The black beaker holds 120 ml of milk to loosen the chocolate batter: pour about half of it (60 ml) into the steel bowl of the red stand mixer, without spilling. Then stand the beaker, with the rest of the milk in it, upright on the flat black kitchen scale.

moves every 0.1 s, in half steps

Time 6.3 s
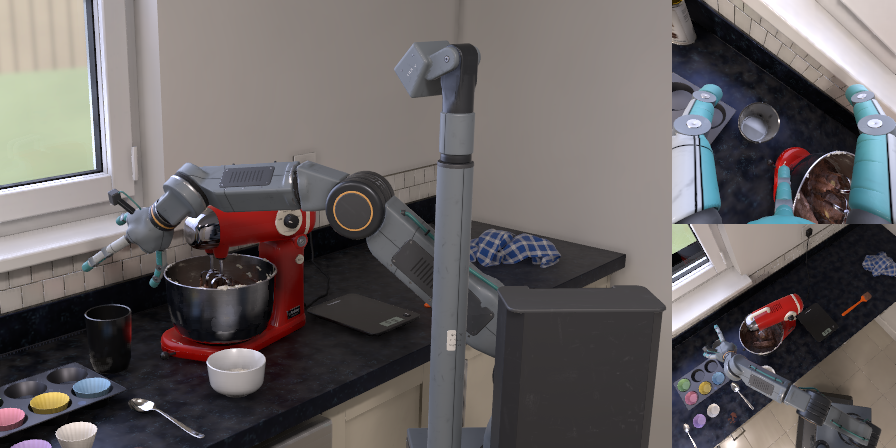C515 R395635675438563546560500580142t500418647i571541647m429541647e509594622

R502550500e498556500
R502550500e498556500
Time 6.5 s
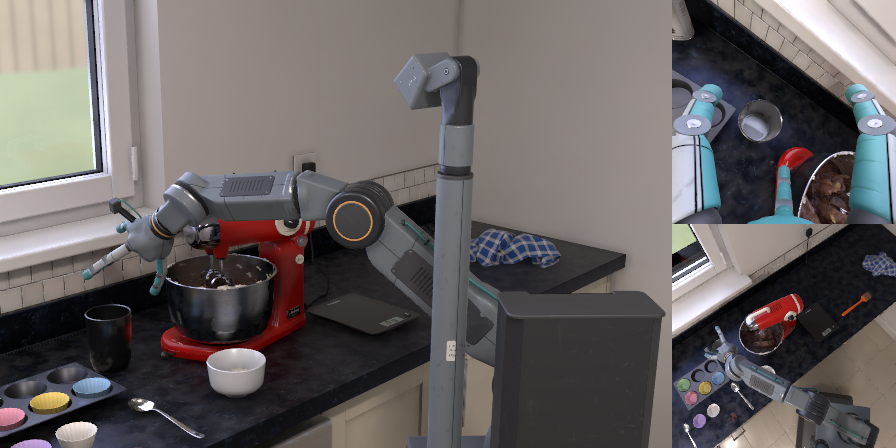C515 R395639675438563546560500580142t500418647i571541647m429541647e509598622

R502552500e500556500
R502552500e500556500
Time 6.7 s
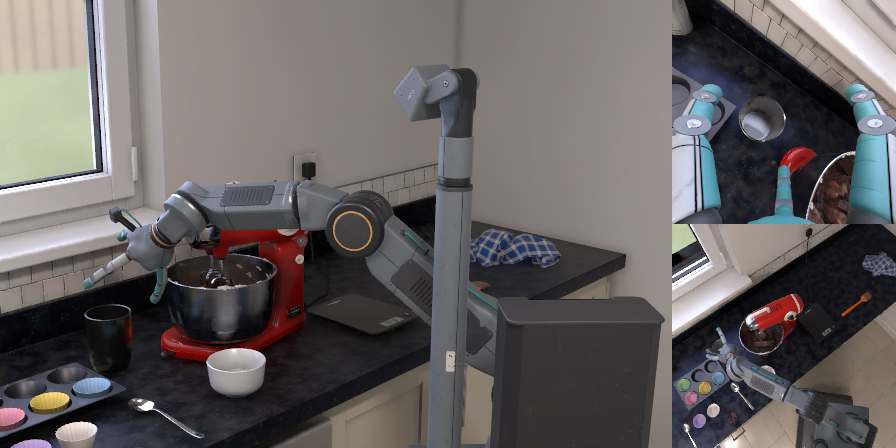C515 R395643675438563546560500580142t500418647i571541647m429541647e509603622

R502550500e500556500
R502550500e500556500
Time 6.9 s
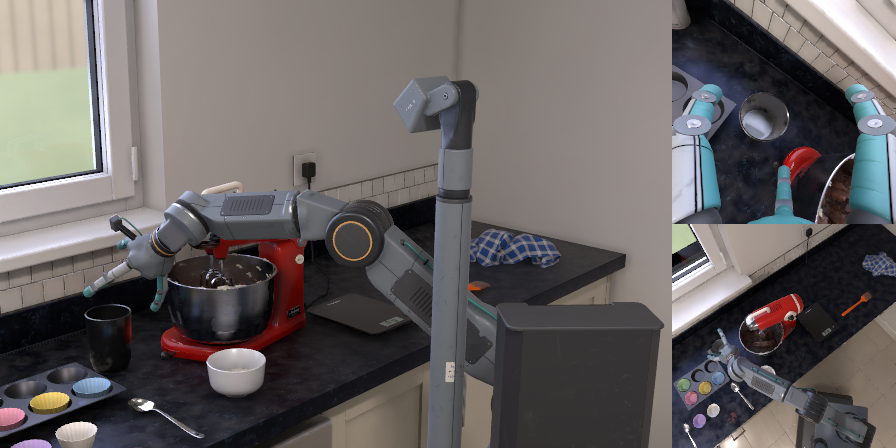C515 R395648675438563546560500580142t500418647i571541647m429541647e509607622

R502546500e500556500
R504536501e500552500
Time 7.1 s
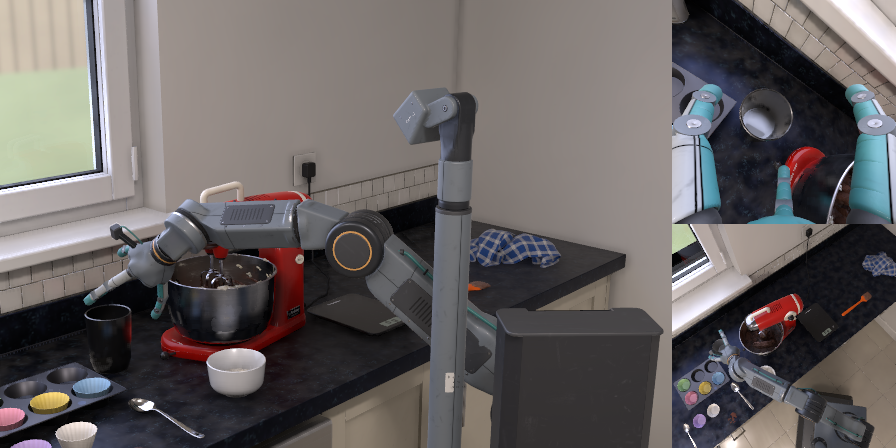C515 R395652675438563546560500580142t500418647i571541647m429541647e509611622

Re500536500
hold
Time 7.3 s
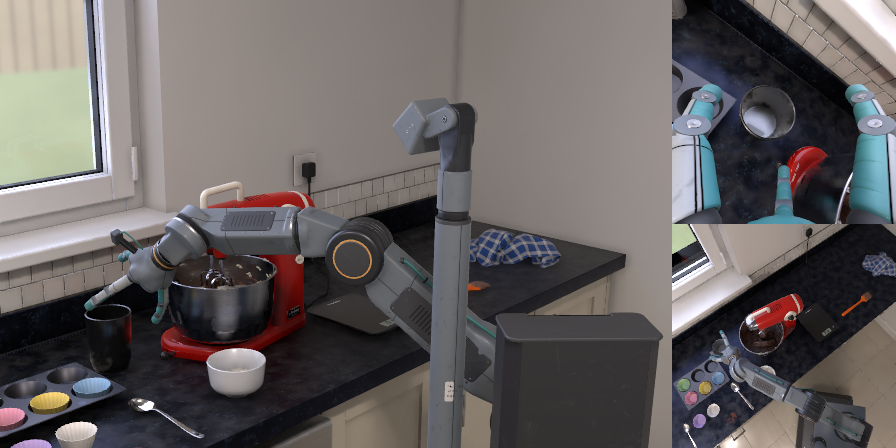C515 R395653675438563546560500580142t500418647i571541647m429541647e509615622

R502500500
hold
hold
